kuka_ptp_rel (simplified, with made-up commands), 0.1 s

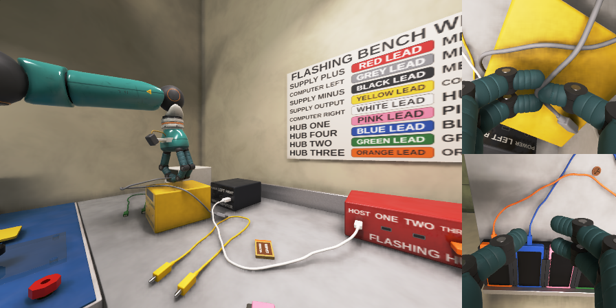R joints 96 124 -56 118 118 -98 -51, 333 -440 231, 0 0 -100, 26 96 0, 22, tips 0 -20 146, 12 19 147, -12 19 146. L joints 92 82 -58 94 -83 91 120, 532 342 112, 4 -5 -100, 10 99 -5, 0, tips 0 8 129, 12 -4 131, -12 -4 130. Torso joints 408. Base. Head 22 0. Camera 183 34 190, 93 37 0, 37 -93 0

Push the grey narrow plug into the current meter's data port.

R: GRIP(21.7)
L: PTP_REL {A1 -1.35, A2 1.59, A3 0.64, A4 1.55, A5 0.73, A6 -2.40, A7 -0.14}
